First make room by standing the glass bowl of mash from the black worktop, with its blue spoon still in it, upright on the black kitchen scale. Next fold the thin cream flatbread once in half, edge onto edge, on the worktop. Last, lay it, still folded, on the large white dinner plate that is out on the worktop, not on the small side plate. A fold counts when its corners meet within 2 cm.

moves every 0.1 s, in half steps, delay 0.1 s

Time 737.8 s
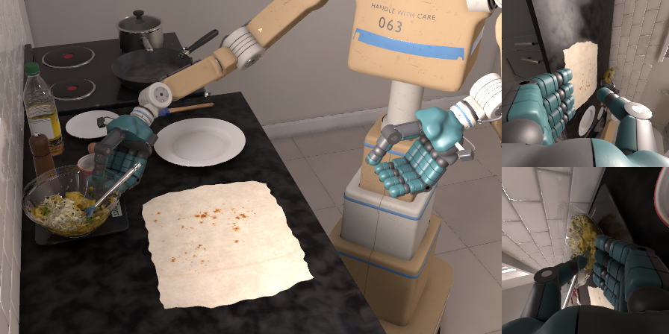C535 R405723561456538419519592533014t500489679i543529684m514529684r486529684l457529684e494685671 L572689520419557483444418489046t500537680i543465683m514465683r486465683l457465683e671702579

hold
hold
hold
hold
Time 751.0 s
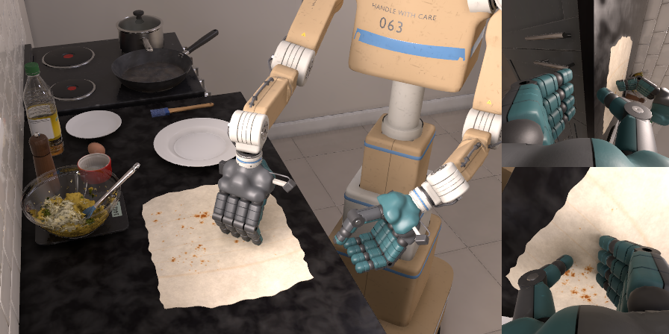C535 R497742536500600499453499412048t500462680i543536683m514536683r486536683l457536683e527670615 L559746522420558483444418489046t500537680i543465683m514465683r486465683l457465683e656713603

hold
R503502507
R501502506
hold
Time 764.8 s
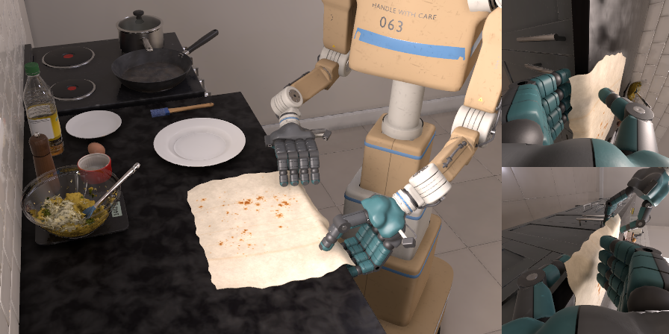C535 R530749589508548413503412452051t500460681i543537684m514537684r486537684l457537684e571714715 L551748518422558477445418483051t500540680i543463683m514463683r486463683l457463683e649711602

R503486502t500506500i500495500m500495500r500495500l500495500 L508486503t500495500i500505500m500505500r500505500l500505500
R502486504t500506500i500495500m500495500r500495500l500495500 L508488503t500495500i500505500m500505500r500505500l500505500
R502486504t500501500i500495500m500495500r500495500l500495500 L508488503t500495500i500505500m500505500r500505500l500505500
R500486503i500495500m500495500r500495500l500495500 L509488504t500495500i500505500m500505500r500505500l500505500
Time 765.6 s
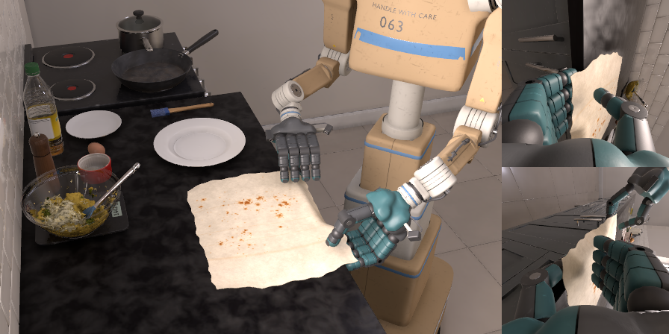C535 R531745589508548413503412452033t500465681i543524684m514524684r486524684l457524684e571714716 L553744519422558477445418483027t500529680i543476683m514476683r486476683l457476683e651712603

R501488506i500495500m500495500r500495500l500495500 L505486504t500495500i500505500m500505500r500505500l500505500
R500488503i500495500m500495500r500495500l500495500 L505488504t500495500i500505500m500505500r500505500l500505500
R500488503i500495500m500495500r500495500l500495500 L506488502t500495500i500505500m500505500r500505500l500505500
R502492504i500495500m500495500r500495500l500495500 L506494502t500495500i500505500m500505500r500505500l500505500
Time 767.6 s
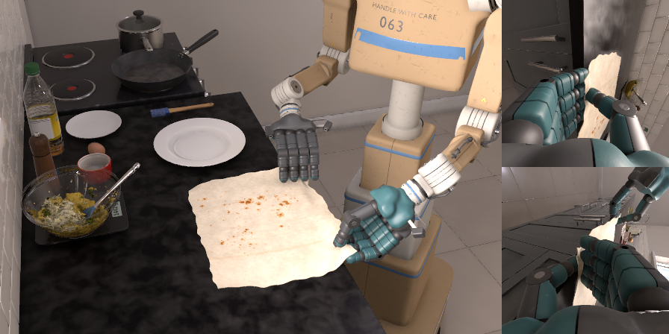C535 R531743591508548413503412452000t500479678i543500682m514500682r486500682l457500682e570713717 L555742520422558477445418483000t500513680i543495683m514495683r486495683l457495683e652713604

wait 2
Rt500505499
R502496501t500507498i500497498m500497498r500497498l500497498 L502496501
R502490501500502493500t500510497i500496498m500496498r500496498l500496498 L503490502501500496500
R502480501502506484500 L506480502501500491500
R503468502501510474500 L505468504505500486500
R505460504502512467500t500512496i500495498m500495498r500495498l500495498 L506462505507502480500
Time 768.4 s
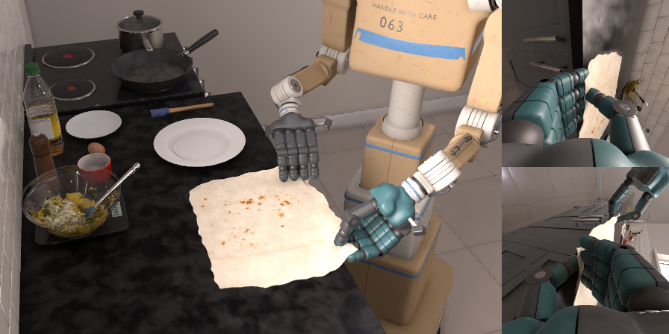C535 R531742591509548413497413451000t500480678i543500682m514500682r486500682l457500682e569713718 L556741520424560477442420483000t500513680i543495683m514495683r486495683l457495683e651712604

R505454504501514461500t500514494i500494497m500494497r500494497l500494497 L509456504508502476500
R505452504502514460500t500516494i500493497m500493497r500493497l500493497 L511452505508500476500
R506450505503514458500 L511448505508500476500
R506446505502514457500 L511446505507500473500
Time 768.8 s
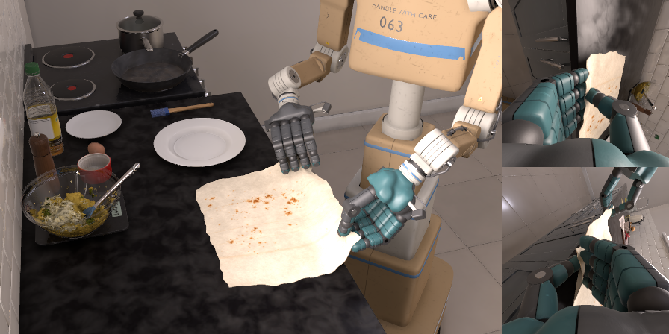C535 R531733591513546412468418452000t500480678i543500682m514500682r486500682l457500682e564712720 L558732520434573481431431479000t500513680i543495683m514495683r486495683l457495683e646709598

R509444504504514456500 L510440503507500473500
R509444504504512456500 L509438504509502474500
R509444504506512457500 L509438504509502474500
R509446504506512457500 L508440503509500474500
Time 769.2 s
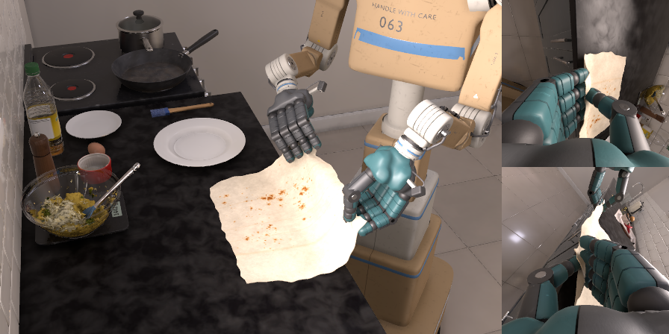C535 R533720592520543412436438455000t500481678i543500682m514500682r486500682l457500682e552710723 L560719521451586485418449475000t500513680i543495683m514495683r486495683l457495683e637701587

R508450503506510460500 L508444503508500476500
R506460502506508467500 L506454502507502480500
R504470501506506477500 L504468501505502486500
R504482501503504485500 L504480501501500491500
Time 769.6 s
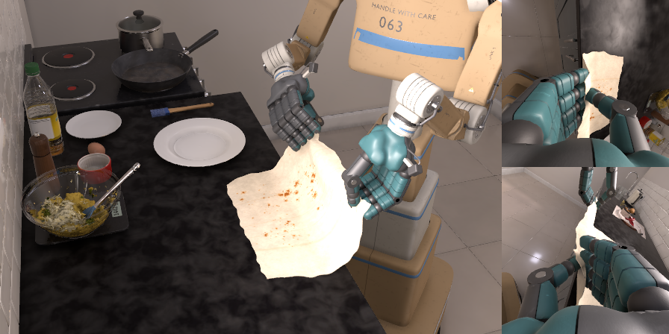C535 R534712592524542413420458458000t500481678i543500682m514500682r486500682l457500682e543708725 L561710522464593489411462473000t500513680i543495683m514495683r486495683l457495683e631694580

R503490502
L503494502
hold
hold
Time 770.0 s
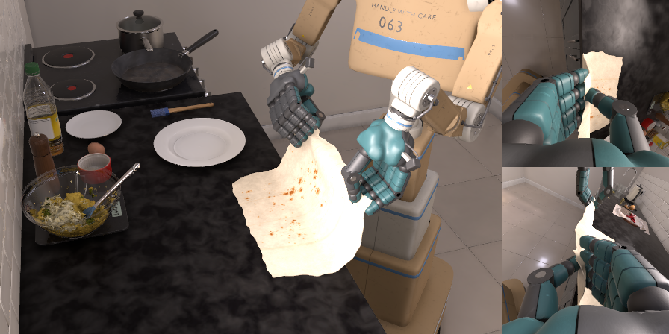C535 R534710593526542413416464458000t500481678i543500682m514500682r486500682l457500682e540707725 L561708522467594490410466473000t500513680i543495683m514495683r486495683l457495683e629692579

hold
hold
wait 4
R500496500499502494500 L500496500502500497500
R496498499499504487500 L494496498503500492500
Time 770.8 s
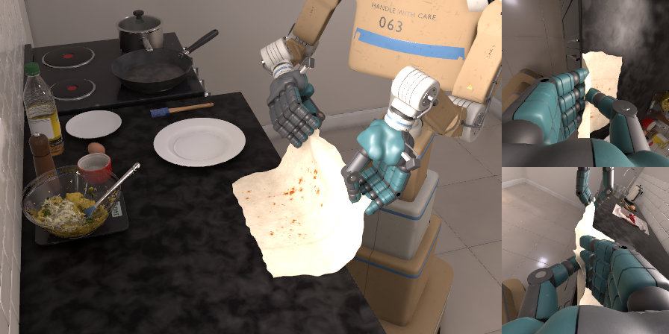C535 R534709592526541412416465459000t500481678i543500682m514500682r486500682l457500682e540707725 L561708522468594491410467473000t500513680i543495683m514495683r486495683l457495683e629691578

R487500501499508477500 L486496495503500485500
R482502502499510467500 L480496493505500479500
R478502499498512459500 L474494491508500476500
R477502498497512456500 L473494490509500474500
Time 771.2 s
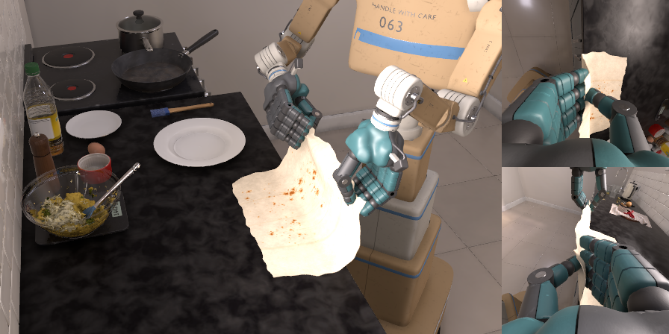C535 R530710592528535411408482464000t500481678i543500682m514500682r486500682l457500682e537705728 L557708520479598494406479472000t500513680i543495683m514495683r486495683l457495683e623686576

R476502495499512457500 L473496490510500475500
R476502495500512458500 L473496490510502475500
R476500495502510462500 L474496491511502478500
R478502496505508466500 L477496494508500481500
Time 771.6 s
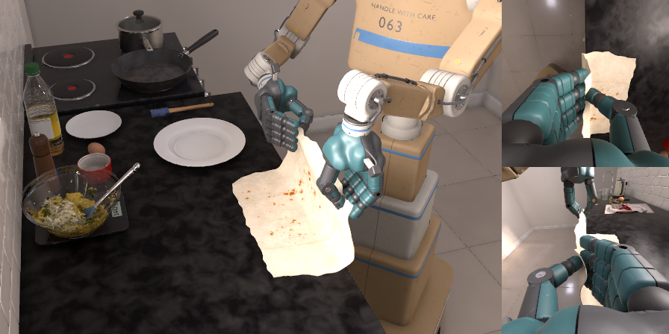C535 R524711591530526408405512473000t500481678i543500682m514500682r486500682l457500682e533703729 L551708518499600503404500472000t500513680i543495683m514495683r486495683l457495683e613668569

R484502496503506472500 L484496496507500487500
R491500499502504480500 L491496499504500491500
R497496500
R500496500500502497500
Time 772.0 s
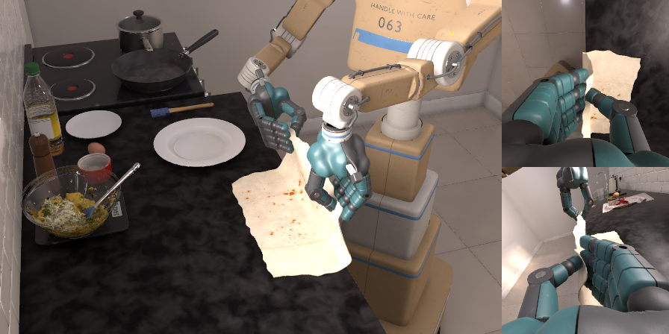C535 R521712590531522407408531477000t500481678i543500682m514500682r486500682l457500682e531702728 L546708516509599508405511472000t500513680i543495683m514495683r486495683l457495683e604647566

hold
hold
L506496505
hold
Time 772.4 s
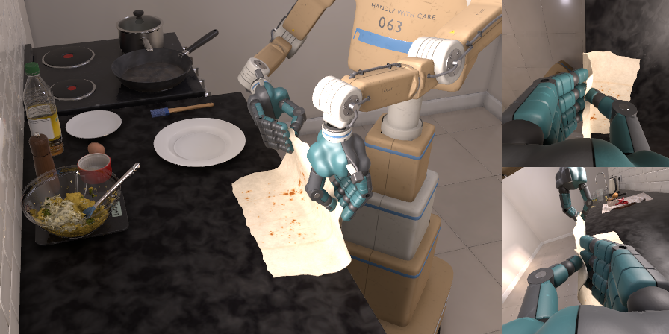C535 R521712590530522407408531477000t500481678i543500682m514500682r486500682l457500682e531702728 L547708516509599508405511472000t500513680i543495683m514495683r486495683l457495683e604646566

hold
R503496502
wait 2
R494500498504500498500 L499498504498500503500
R484504496508498496500 L490502503495500506500
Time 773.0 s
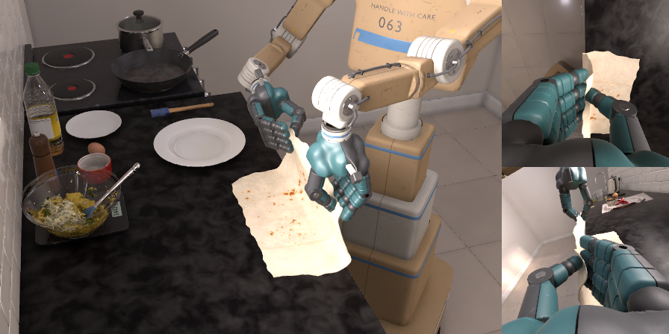C535 R520712590530522407408531477000t500481678i543500682m514500682r486500682l457500682e531702728 L546708516509599508405511472000t500513680i543495683m514495683r486495683l457495683e603646566

R470506491515498493500 L478506499493500510500
R462510488520498490500 L470512498491500513500
R459516485524498488500 L468516497489500515500
R461522489527502487500 L471524496489500515500
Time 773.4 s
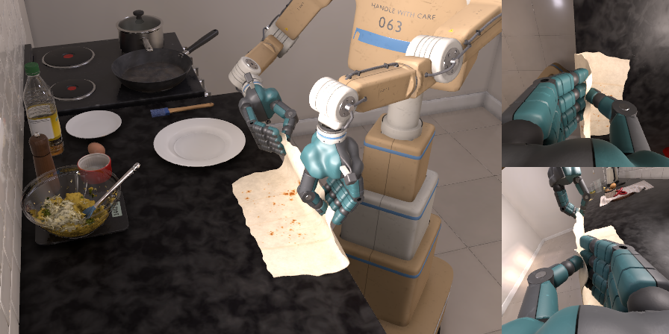C535 R513715587533530411411540480000t500481677i543500682m514500682r486500682l457500682e519699722 L539711514501600502404501472000t500513680i543495683m514495683r486495683l457495683e602647568

R465526490529506487500 L475530497491500513500
R469530492532508486500 L477534498492500514500
R471534492532508483500 L477534498491500516500
R471536492533510482500 L478536496491498516500
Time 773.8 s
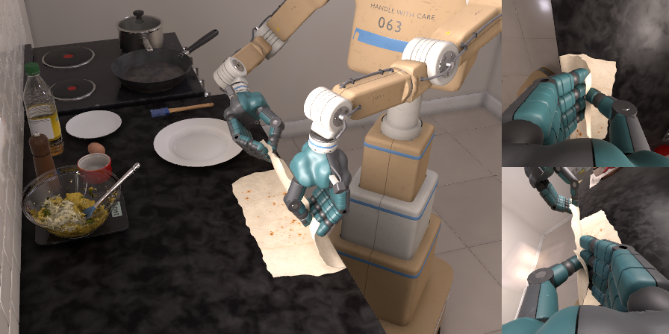C535 R505722585535545418415553494000t500481677i543500682m514500682r486500682l457500682e513698715 L532718512491600496404491472000t500513680i543495683m514495683r486495683l457495683e602649569

R473536493532514479500 L480536498491498516500
R474532496532516479500 L481534499491500516500
R476530495532518479500 L484534501494500515500
R479526495530518479500 L487528501492500514500
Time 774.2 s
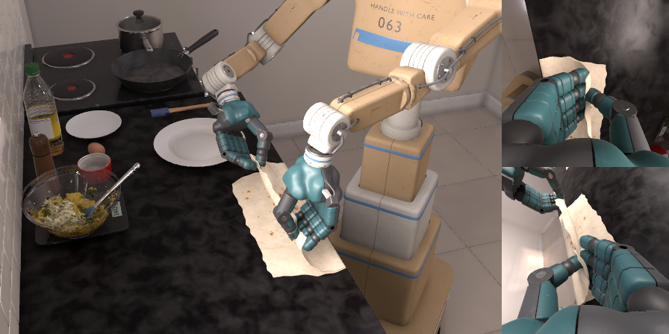C535 R499730584536556426424564513000t500481677i543500682m514500682r486500682l457500682e511699708 L526726511482598491406480472000t500513680i543495683m514495683r486495683l457495683e602652570

R485522497523516485500 L494520501495500511500
R493514500517512490500 L499514504497500508500
R497504500 L506498505496500505500e494490498
R500498503503502500500
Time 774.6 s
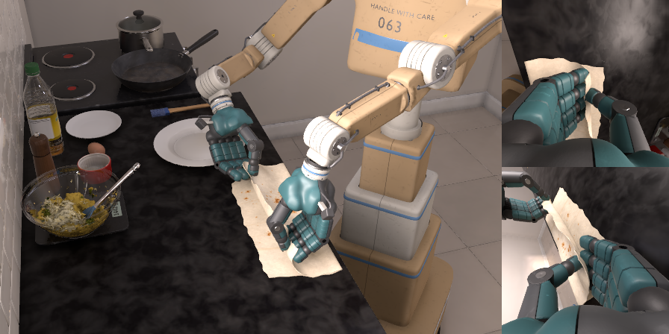C535 R496735583535564432436569532000t500481677i543500682m514500682r486500682l457500682e509699702 L521732509475596488408472473000t500513680i543495683m514495683r486495683l457495683e601650571

L513494509
hold
hold
hold
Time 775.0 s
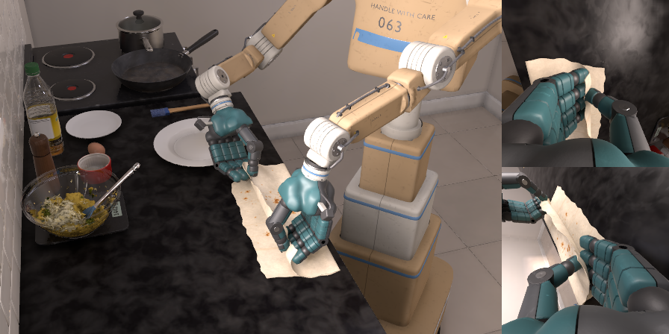C535 R495736583535565433436569534000t500481677i543500682m514500682r486500682l457500682e509699701 L521733509474596487408472473000t500513680i543495683m514495683r486495683l457495683e601651571

hold
hold
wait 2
R498500499502504497500 L512496511
R494504498506508492500 L510498510499500502500e492480501
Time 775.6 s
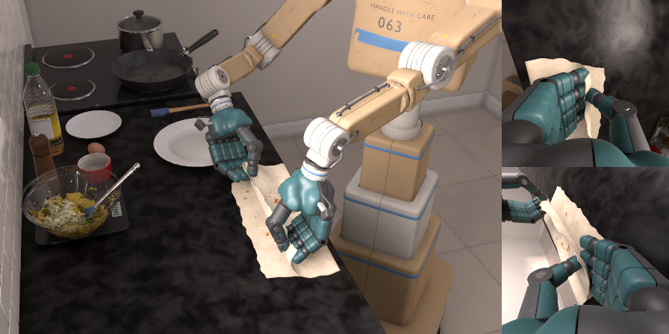C535 R495736583535565433436569534000t500481677i543500682m514500682r486500682l457500682e509699701 L521733509474596487408471473000t500513680i543495683m514495683r486495683l457495683e601651571

R488508496510512490500 L507502510498500503500e493488503
R484510496514514488500 L507504510496500502500e498502503
R484512496515516486500
R485512497514516488500 L513496509499500502500
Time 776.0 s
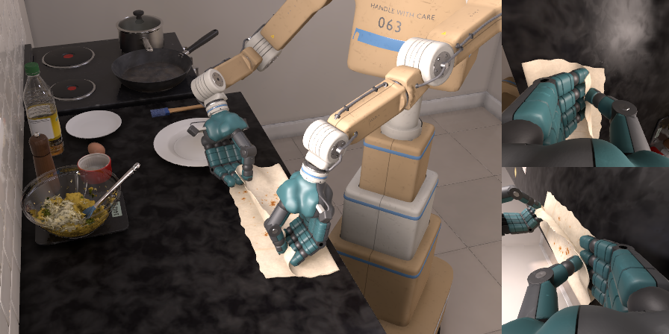C535 R491739582535568435448571547000t500481677i543500682m514500682r486500682l457500682e508699697 L520735509473595485408470474000t500513680i543495683m514495683r486495683l457495683e600649572

R491506499507510493500 L513492509
hold
hold
hold
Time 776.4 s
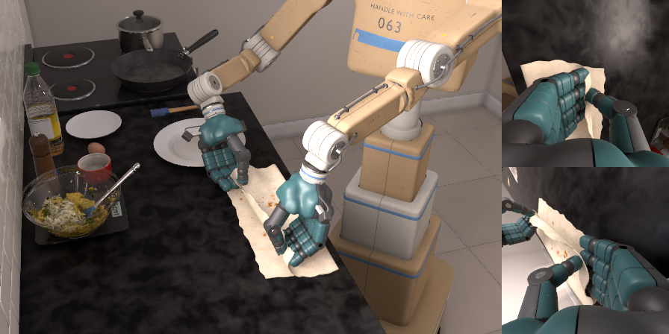C535 R490741581534569436453571552000t500481677i543500682m514500682r486500682l457500682e508699696 L520735509473595485408470474000t500513680i543495683m514495683r486495683l457495683e600650571

hold
hold
hold
R504494501
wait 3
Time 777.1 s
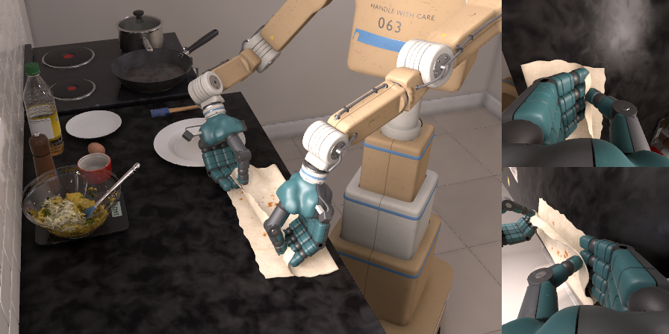C535 R490740581534569436453571552000t500481677i543500682m514500682r486500682l457500682e508699696 L520735509473595485408470474000t500513680i543495683m514495683r486495683l457495683e600650571

hold
L507492507497500508500t500481491i500507497m500507497r500507497l500507497
L504490505495500514500t500499497i500491500m500493500r500493500l500491500
L505494506495498514500t500516500i500479500m500476501r500476501l500479500
L498492503495500514500t500525501i500473500m500470500r500470500l500473500
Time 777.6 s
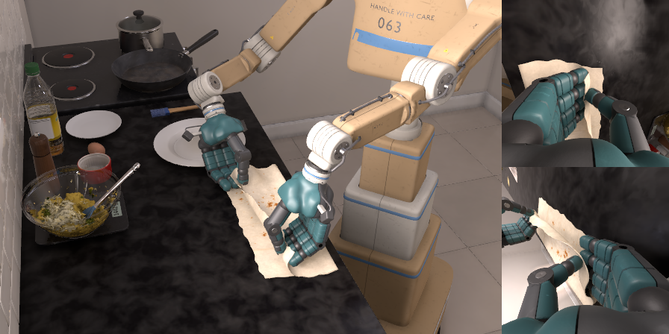C535 R490740581534569436453571552000t500481677i543500682m514500682r486500682l457500682e508699696 L519734509467593483411463474000t500514679i543487684m514487684r486487684l457487684e606665574

L493494503497500515500t500527502r500475500
L493496500498500513500t500519501i500487500r500486500l500487500
L494496498498502513500i500494500l500494500
L493494500497502515500
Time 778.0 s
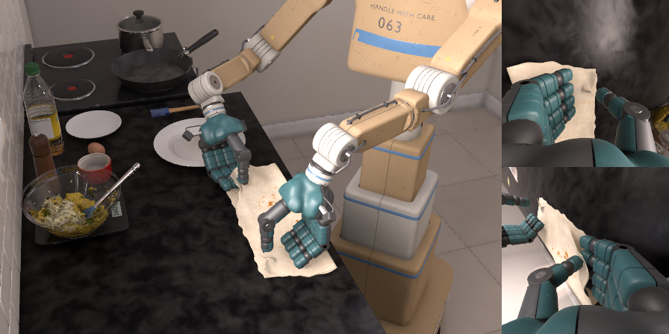C535 R490740581534569436453571552000t500481677i543500682m514500682r486500682l457500682e508699696 L516734508458589481415454476047t500537681i543465684m514465684r486465684l457465684e608670575

L493492500498502516500r500499500
L488490499498502516500t500501500
L489488495498500516500
L488492499498500513500
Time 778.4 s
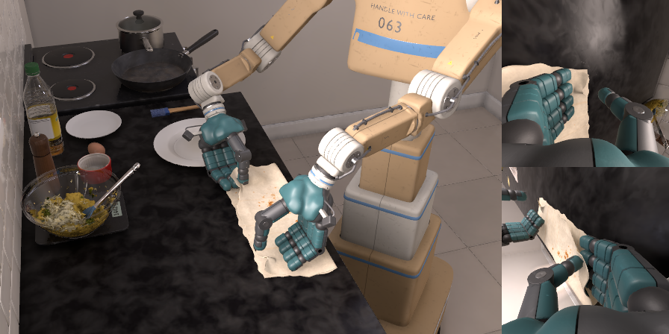C535 R490740581534569436453571552000t500481677i543500682m514500682r486500682l457500682e508699696 L513733507449584481419446477050t500540681i543464684m514464684r486464684l457464684e610672575

L488492499497500515500
L487492501495500514500
L488492499495500514500
L488494499496500512500
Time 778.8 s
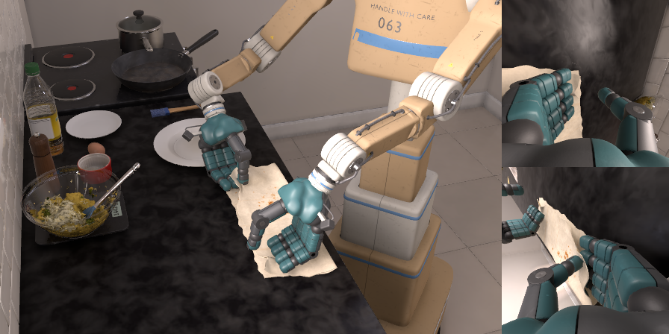C535 R490740581534569436453571552000t500481677i543500682m514500682r486500682l457500682e508699696 L509733505441578478425437479050t500540681i543464684m514464684r486464684l457464684e611674575

L491500499496500509500
L490500500496500509500
L492498501496500509500
L498494503498500506500
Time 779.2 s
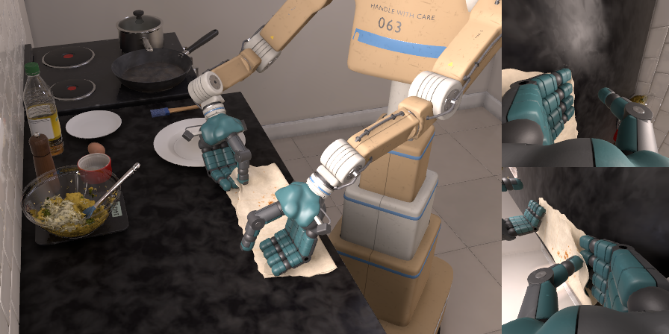C535 R490740581534569436453571552000t500481677i543500682m514500682r486500682l457500682e508699696 L505733504436573477430432480050t500540681i543464684m514464684r486464684l457464684e610673575

L504490505
L508476506501500498500
L511468505502500494500
L508462506502500494500
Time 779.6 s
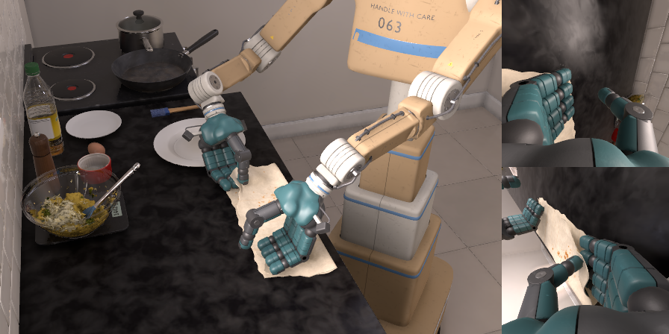C535 R490740581534569436453571552000t500481677i543500682m514500682r486500682l457500682e508699696 L505731504435573476430431480050t500540681i543464684m514464684r486464684l457464684e610673575

L510462507502500494500
L514462508503500492500
L517460507504500491500
L517458507503502492500
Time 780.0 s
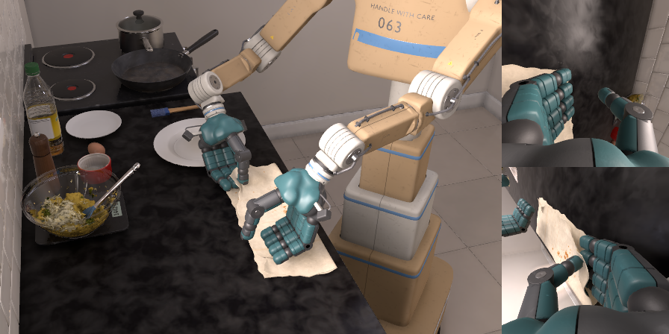C535 R490740581534569436453571552000t500481677i543500682m514500682r486500682l457500682e508699696 L507724505440577478426436479050t500540681i543464684m514464684r486464684l457464684e610672575

L517464507503502492500
L513478507
hold
hold
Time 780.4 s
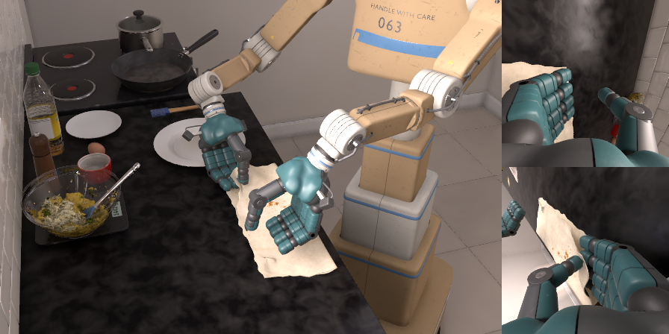C535 R490740581534569436453571552000t500481677i543500682m514500682r486500682l457500682e508699696 L509719505443580479423439478050t500540681i543464684m514464684r486464684l457464684e610671574

L505496504500500500500
Ri500494497m500494497r500494497l500494497e491510489 L508494503e493500493
R507488497502500501500t500507497i500504499m500504499r500504499l500504499 L513492502
R512482494504502501500t500493501i500517500m500519501r500519501l500517500 L521492498500498500500
R511476491t500484503i500523501m500528503r500528503l500523501 L532482493499496502500
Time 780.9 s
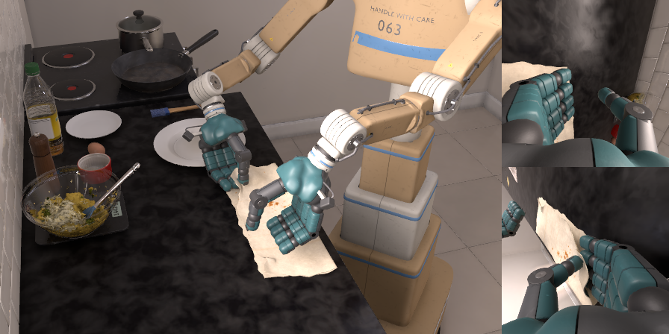C535 R490740581534569436453571552000t500482677i543501682m514501682r486501682l457501682e507701696 L510719505443580479423440478050t500540681i543464684m514464684r486464684l457464684e610674574

R512482494502500501500t500482504m500520501r500520501 L545486493502494501500
R510486497i500516500m500516500r500516500l500516500 L551484490502494501500
R507488500502500501500t500493501i500510500m500510500r500510500l500510500 L551482487502494501500
R504492508503500502500i500507500m500507500r500507500l500507500 L554482487500494500500
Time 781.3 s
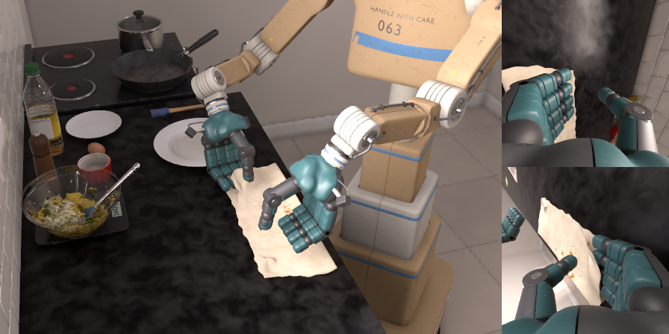C535 R492736579533571438452570554033t500468680i543527683m514527683r486527683l457527683e507700694 L519715503444579477425439474050t500540681i543464684m514464684r486464684l457464684e617681574

R501492513503500502500 L554482487500492500500
R500490517503500502500 L554482487502492501500
R500488517503500502500 L552480486502494501500
R500486517503500502500 L555480485500494500500
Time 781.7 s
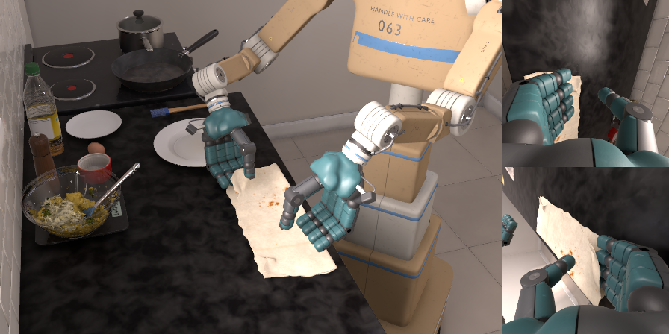C535 R492735582532573439452568555040t500466680i543531684m514531684r486531684l457531684e506700696 L528712500444579475427439470050t500540681i543464684m514464684r486464684l457464684e621685574

R499484519504500501500 L554482487502492501500
R498480520506500502500 L552482486502492501500
R498480520505500504500 L552482486502494501500
R498480520503500502500 L554482487500494500500
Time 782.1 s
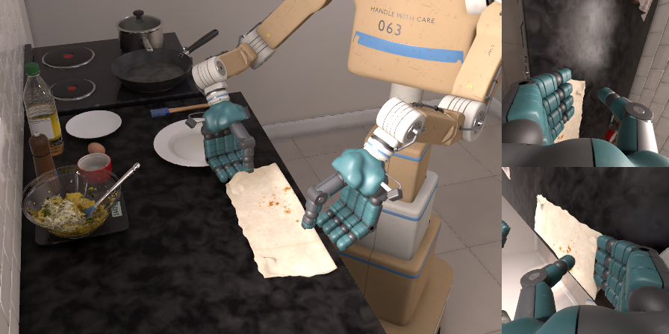C535 R491733585531575442451565558040t500466680i543532684m514532684r486532684l457532684e503697699 L539709497445579472429439466050t500540681i543464684m514464684r486464684l457464684e628688572

R496478522503500502500 L554482487500494500500
R495478524503500502500 L554482487502492501500
R497476525505500504500 L552480486502492501500
R499472522506500502500 L549482486500494500500
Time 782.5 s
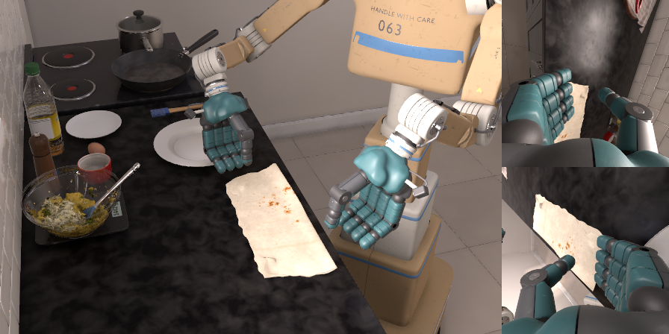C535 R490728591529577444449562560040t500466680i543532684m514532684r486532684l457532684e499692704 L552705493447579469431438461050t500540681i543464684m514464684r486464684l457464684e637690569

R500466517508500503500 L545484488500496500500
R498464516508500506500 L533488492502496501500
R501462516508498506500 L522492494
R503464512509498504500 L511494498
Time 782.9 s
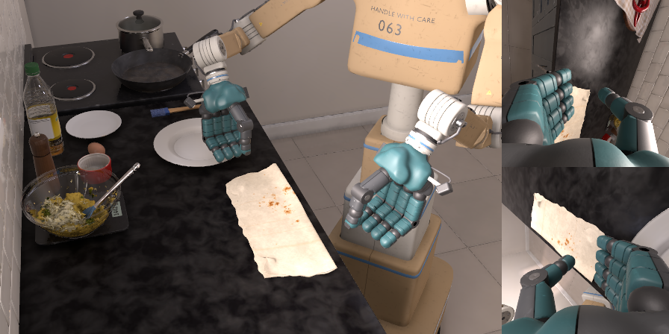C535 R489722594527581448448557563040t500466680i543532684m514532684r486532684l457532684e495686705 L560703491447579468433438459050t500540681i543464684m514464684r486464684l457464684e642691567

R507464507509500504500
R508466506511500505500
R508468506511500505500
R508480503
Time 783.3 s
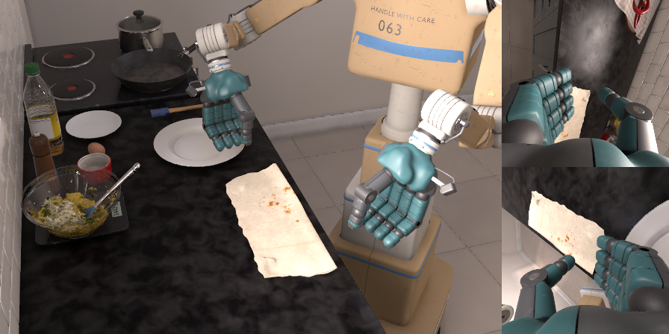C535 R490716596524585454446551566040t500466680i543532684m514532684r486532684l457532684e492684703 L560702491447579468433438459050t500540681i543464684m514464684r486464684l457464684e642690567

hold
R503496502
hold
hold
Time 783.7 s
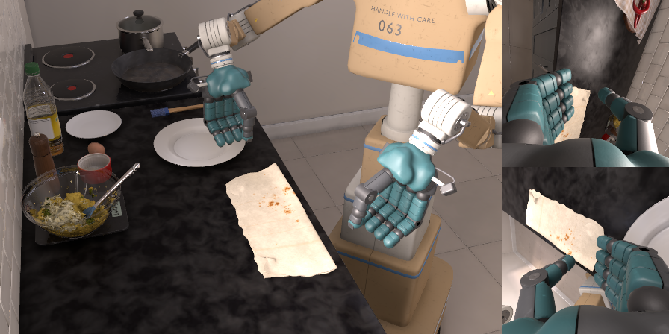C535 R491714596523587456445549568040t500466680i543532684m514532684r486532684l457532684e491683701 L560702491447579468433438459050t500540681i543464684m514464684r486464684l457464684e642690567

hold
L506498502
hold
hold
L504496501
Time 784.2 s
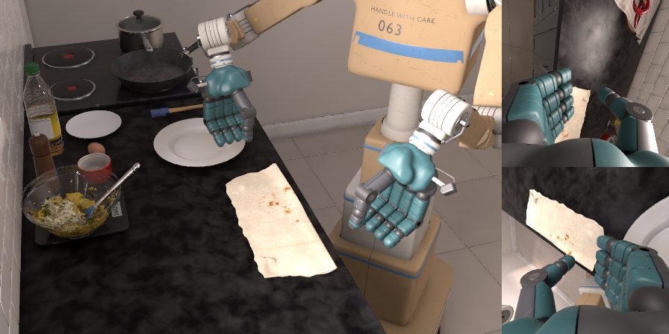C535 R491714596524587456445549568040t500466680i543532684m514532684r486532684l457532684e491683701 L561702491447579468433438459050t500540681i543464684m514464684r486464684l457464684e642691567

hold
hold
R497500493499502502500t500494500i500506500m500506500r500506500l500506500
R490506483500504503500t500488500i500511500m500511500r500511500l500511500
R480514466502508504500t500483500i500516500m500516500r500516500l500516500
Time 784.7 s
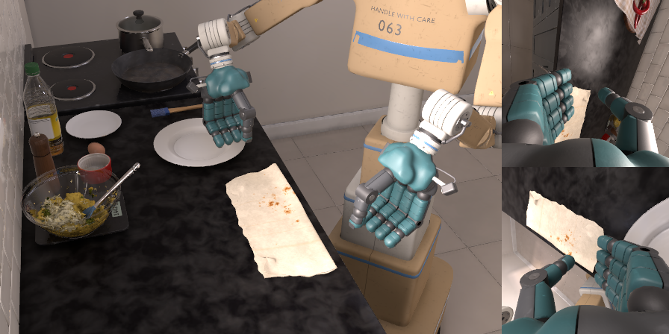C535 R490714595523587456446549568045t500464680i543534684m514534684r486534684l457534684e491684701 L561702491447579468433438459050t500540681i543464684m514464684r486464684l457464684e642691567

R471522445504514505500t500481500i500518500m500518500r500518500l500518500
R470532429507516507500t500483500i500515500m500515500r500515500l500515500
R477540419510518507500
R495542415514516508500
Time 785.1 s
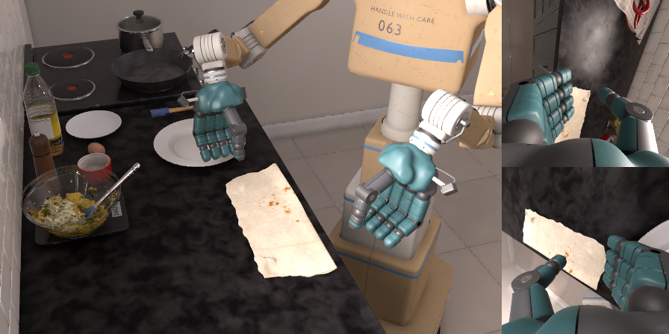C535 R482722580515590458452544576084t500445681i543554684m514554684r486554684l457554684e499693680 L561702490447579468433438459050t500540681i543464684m514464684r486464684l457464684e642691567

R514542416517514507500
R536538420520510507500
R553534423523508506500
R569524429524504508500
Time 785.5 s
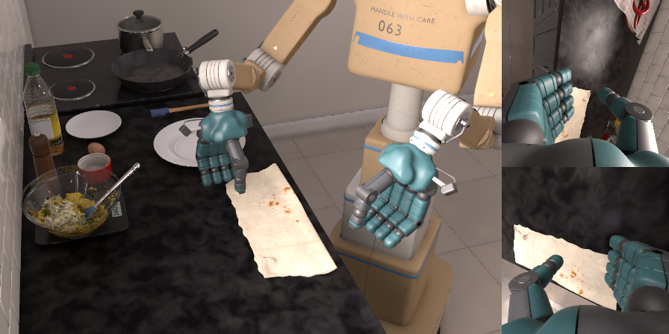C535 R486731565510594469456532584089t500442680i543556684m514556684r486556684l457556684e508697660 L561702490447579468433438459050t500540681i543464684m514464684r486464684l457464684e642691567

R580518437526500509500
R586510446525498510500
R586502453525496510500
R572498465519494508500
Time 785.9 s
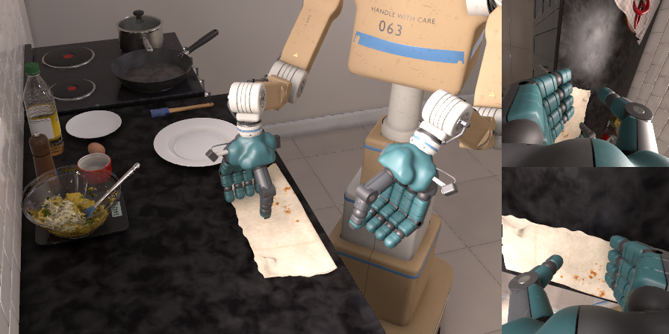C535 R505736550504599490454511588089t500441680i543556684m514556684r486556684l457556684e528693632 L561702490447579468433438459050t500540681i543464684m514464684r486464684l457464684e642691567

R552496479513496507500
R529496494508498503500
hold
R500498503
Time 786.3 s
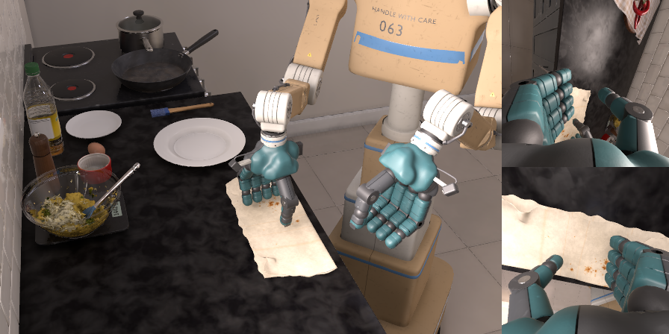C535 R512736547501600497452504588089t500441680i543556684m514556684r486556684l457556684e534691626 L561702490447579468433438459050t500540681i543464684m514464684r486464684l457464684e642691567

hold
hold
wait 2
R499496504
hold
